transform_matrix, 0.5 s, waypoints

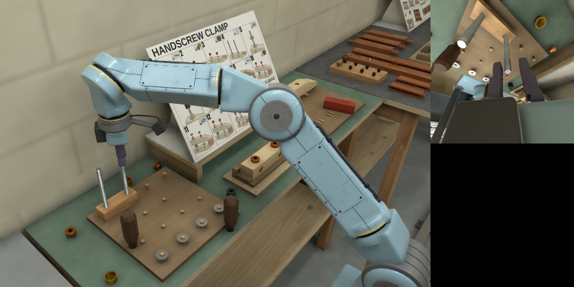R 617 229 147, -1 0 -100, 79 -61 -1, 24. Base. Camera 14 614 665, 54 -62 -57, -76 -65 0
matrix: 0.609 0.793 -0.007 0.617 0.793 -0.609 0.001 0.229 -0.003 -0.006 -1.000 0.147; gripper: 0.024
base: 0.000 0.000 0.000

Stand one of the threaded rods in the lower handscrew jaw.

matrix: 0.609 0.793 -0.007 0.619 0.793 -0.609 0.002 0.228 -0.002 -0.007 -1.000 0.133
